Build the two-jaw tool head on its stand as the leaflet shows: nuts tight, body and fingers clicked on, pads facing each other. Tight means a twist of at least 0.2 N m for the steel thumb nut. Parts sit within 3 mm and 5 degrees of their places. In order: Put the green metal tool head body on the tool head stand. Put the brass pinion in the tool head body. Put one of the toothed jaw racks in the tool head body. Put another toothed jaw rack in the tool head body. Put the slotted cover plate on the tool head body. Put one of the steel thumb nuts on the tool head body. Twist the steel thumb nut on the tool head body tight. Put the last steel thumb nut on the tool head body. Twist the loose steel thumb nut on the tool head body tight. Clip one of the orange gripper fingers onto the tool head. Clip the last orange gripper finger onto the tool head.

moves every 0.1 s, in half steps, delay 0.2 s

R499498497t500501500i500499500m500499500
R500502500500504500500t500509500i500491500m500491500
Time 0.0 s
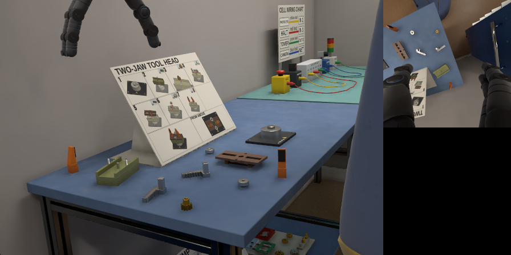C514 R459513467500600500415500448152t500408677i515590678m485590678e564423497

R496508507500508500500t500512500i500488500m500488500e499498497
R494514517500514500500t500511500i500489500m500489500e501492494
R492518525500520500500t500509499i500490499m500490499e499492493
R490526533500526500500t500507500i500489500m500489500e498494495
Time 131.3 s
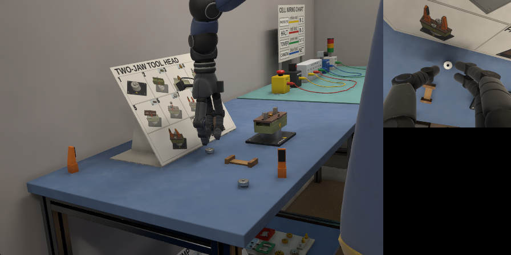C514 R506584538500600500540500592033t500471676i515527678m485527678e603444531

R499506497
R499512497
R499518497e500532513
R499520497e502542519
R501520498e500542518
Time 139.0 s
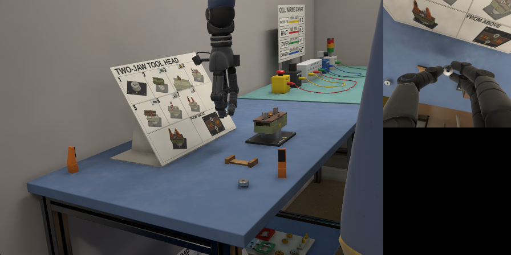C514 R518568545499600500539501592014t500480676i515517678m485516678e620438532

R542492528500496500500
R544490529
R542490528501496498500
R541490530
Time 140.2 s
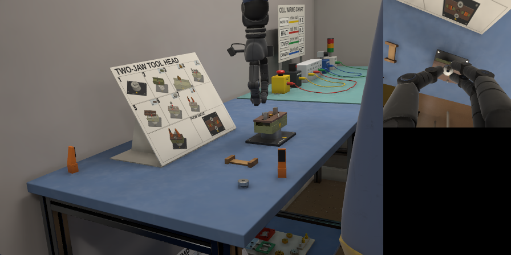C514 R546565566500600500532500595014t500480676i515517678m485516678e644440534

R507498504
hold
hold
hold
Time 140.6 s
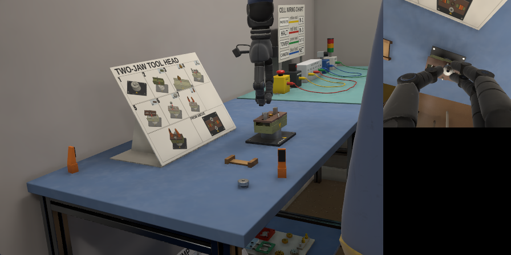C514 R549566568500600500532500595014t500480676i515517678m485516678e647441535

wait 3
R500502496
R500506496
R497512496
R497516496
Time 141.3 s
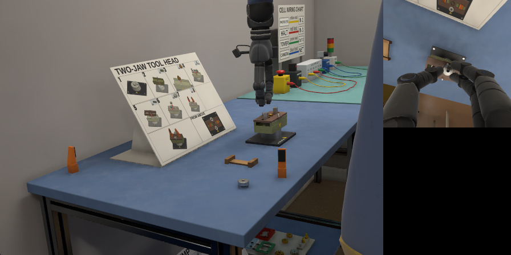C514 R549566568500600500532500595014t500480676i515517678m485516678e647441535

R498516495
R500510496
R499504497
hold
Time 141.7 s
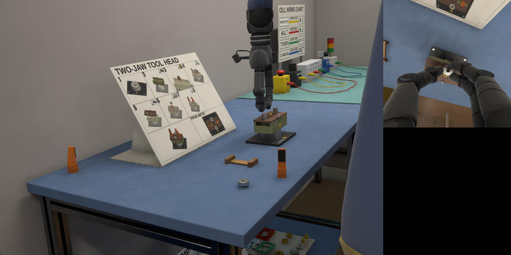C514 R549570568500600500532500595014t500480676i515517678m485516678e646444536

Ri500494498
R499496497
hold
R499498497
hold
R499500497
hold
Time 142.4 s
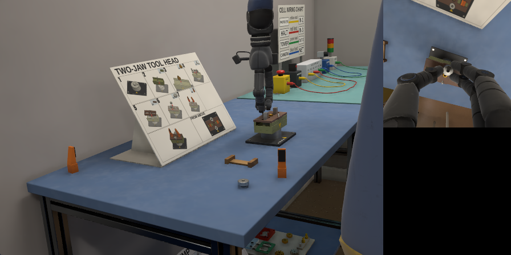C514 R549571568500600500532500595014t500480676i515517678m485516678e646444536

R499500497
hold
R499500497
hold
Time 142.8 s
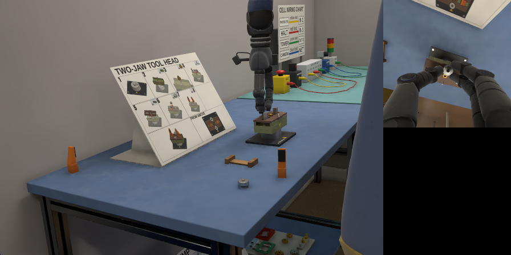C514 R549571568500600500532500595014t500480676i515517678m485516678e646444536

R499500497
hold
R500500496
hold
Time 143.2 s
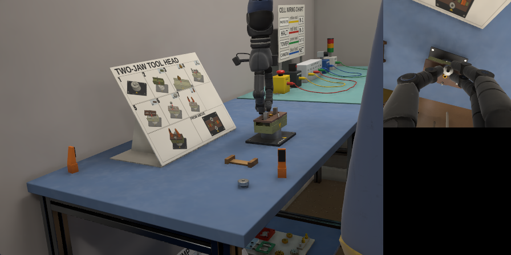C514 R549572568500600500532500595014t500480676i515517678m485516678e646445536

R499500497
hold
R499500497
hold
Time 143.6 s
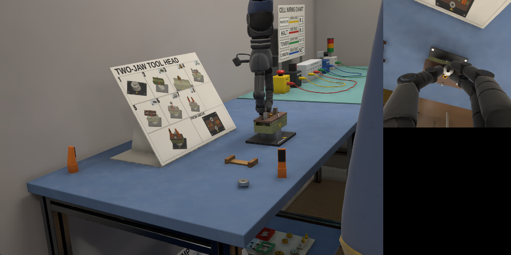C514 R549573568500600500532500595014t500480676i515517678m485516678e646445536

hold
R499496497
hold
hold
hold
